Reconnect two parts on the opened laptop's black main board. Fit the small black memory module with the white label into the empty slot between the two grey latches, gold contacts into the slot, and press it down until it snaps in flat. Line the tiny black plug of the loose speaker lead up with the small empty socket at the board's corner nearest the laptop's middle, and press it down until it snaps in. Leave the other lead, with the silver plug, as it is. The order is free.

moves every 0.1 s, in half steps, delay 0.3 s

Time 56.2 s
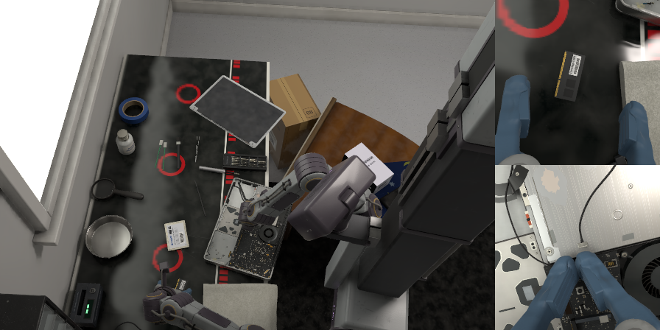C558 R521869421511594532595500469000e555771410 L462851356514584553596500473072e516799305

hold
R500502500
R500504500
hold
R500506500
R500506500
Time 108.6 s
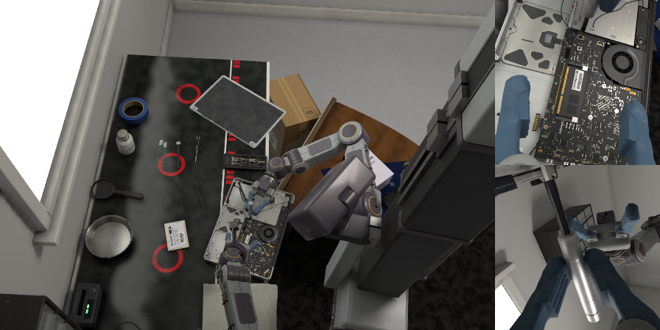C558 R518849419451504413587500450012e601817473 L512850395521570569596500471072e516798299

hold
R502504499
R502496499
R497488499504504494500
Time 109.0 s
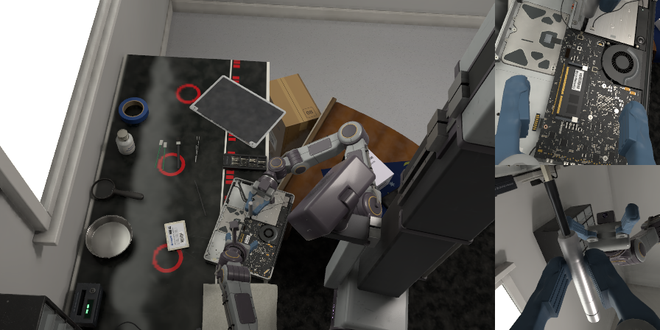C558 R518849419450504413587500450012e601817473 L512850395521570569596500471072e516798299

R492480502506508489500
R481474506511514480500
R472474511515520471500
R465472516518524463500
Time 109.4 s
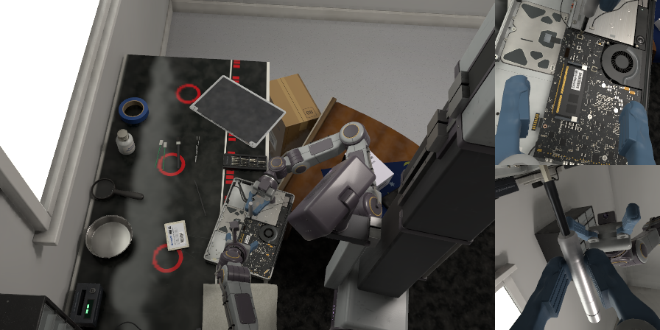C558 R518848419449507414586498449012e603818473 L512850395521570569596500471072e516798299

R465474520519526460500
R463476526519528460500
R461480531521528460500
R460490538521528460500
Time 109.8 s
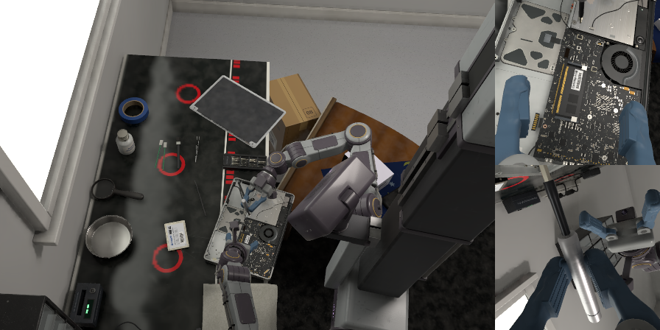C558 R513844420443523421579488439012e605818472 L512850395521570569596500471072e516798299

R458500548520528458500
R458512557520528458500
R458518563520528458500
R460522567521528460500
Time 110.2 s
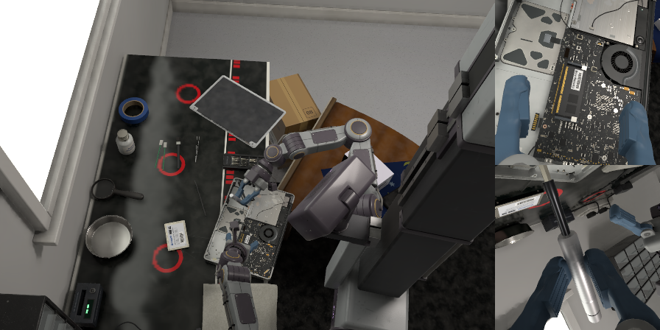C558 R508842425440542432567481429012e603812472 L512850395521570569596500471072e516798299

R463526568521528460500
R464528569521528460500
R464528571521528460500
R465530573521528460500
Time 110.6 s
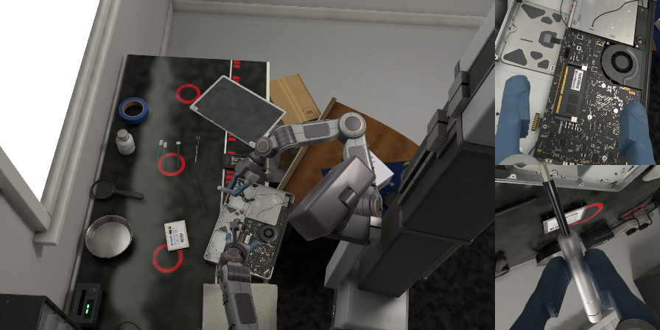C558 R501845436443564448549475416012e593799469 L512850395521570569596500471072e516798299

R466530575520528458500
R469532576520528458500
R471534577520528458500
R474534578521528460500
